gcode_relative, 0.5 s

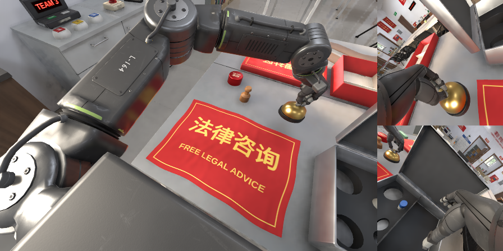R 347 -451 1031, 0 0 -100, 100 0 0, 81, tips 13 -10 103, 18 89 104, 3 89 105, -11 90 102, -24 88 86. L 576 -108 898, 0 0 -100, -65 76 0, 2, tips 15 -30 104, 19 -43 104, 4 -47 106, -9 -36 47, -18 -35 43. Base. Head 30 55. Camera 116 34 1241, 49 29 -82, 50 -87 0

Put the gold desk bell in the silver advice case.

T2 G91 G1 X-66.3 Y-23.2 Z29.1 A0.0 B-0.3 C0.8 S0.0
T2 M100 (thumb) 0.3 2.4 0.9
T2 M100 (index) 0.4 -2.1 1.2
T2 M100 (middle) 0.3 -1.9 1.6
